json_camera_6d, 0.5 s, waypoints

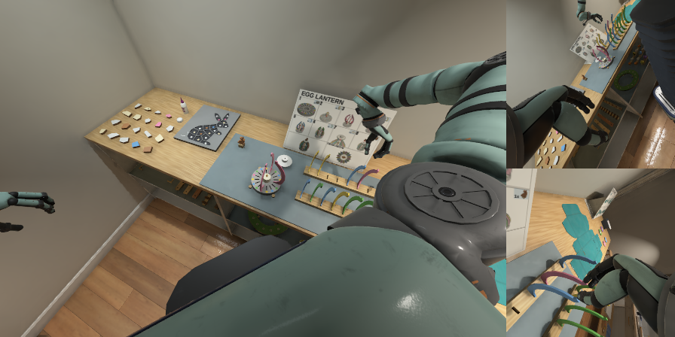R 446 -57 634, -12 80 58, 91 33 -25, 16, tips 13 25 104, 17 53 105, 4 54 106. L -497 111 380, 1 56 83, -71 59 -39, 46, tips 12 -10 104, 18 -69 106, 3 -69 106. Base. Head -25 55. Camera 710, 0 -57 -82
{"right": {"position": [0.446, -0.057, 0.634], "rotation": [0.394, -0.498, 0.772, 0.911, 0.325, -0.254], "gripper": 0.016, "thumb": [0.013, 0.025, 0.104], "index": [0.017, 0.053, 0.105], "middle": [0.004, 0.054, 0.106]}, "left": {"position": [-0.497, 0.111, 0.380], "rotation": [0.708, 0.577, -0.406, -0.706, 0.590, -0.392], "gripper": 0.046, "thumb": [0.012, -0.010, 0.104], "index": [0.018, -0.069, 0.106], "middle": [0.003, -0.069, 0.106]}, "base": [0.000, 0.000, 0.000], "head": [-0.438, 0.959]}

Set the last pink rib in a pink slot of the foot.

{"right": {"position": [0.487, -0.011, 0.673], "rotation": [0.371, -0.436, 0.820, 0.919, 0.298, -0.257], "gripper": 0.016, "thumb": [0.013, 0.025, 0.105], "index": [0.017, 0.053, 0.105], "middle": [0.004, 0.054, 0.106]}, "left": {"position": [-0.497, 0.111, 0.381], "rotation": [0.708, 0.577, -0.407, -0.706, 0.590, -0.392], "gripper": 0.046, "thumb": [0.013, -0.010, 0.104], "index": [0.018, -0.069, 0.106], "middle": [0.003, -0.069, 0.106]}, "base": [0.000, 0.000, 0.000], "head": [-0.437, 0.959]}
